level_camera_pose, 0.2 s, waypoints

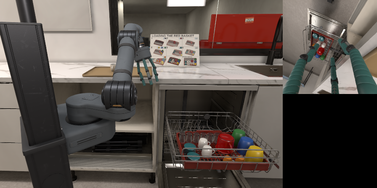R 54 259 958, 31 93 -18, -81 36 46, 78. Base. Camera 958, 0 33 94, 100 0 0
R514565490531593482419536546078 B500500500

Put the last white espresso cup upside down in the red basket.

R502556497534593485413537531078
